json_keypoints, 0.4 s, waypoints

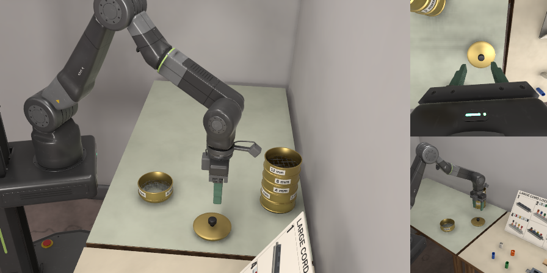R 494 -365 128, 0 0 -100, -29 -96 0, 57. Base. Camera 244 -1250 878, 19 82 -53, 98 -21 3
{"arm": {"points": [493.5, -365.8, 248.1, 505.1, -328.8, 128.2, 482.6, -402.2, 128.0]}, "base": [0.0, 0.0, 0.000]}

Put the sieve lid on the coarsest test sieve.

{"arm": {"points": [479.8, -370.8, 172.2, 491.5, -332.6, 52.3, 468.0, -408.8, 52.2]}}
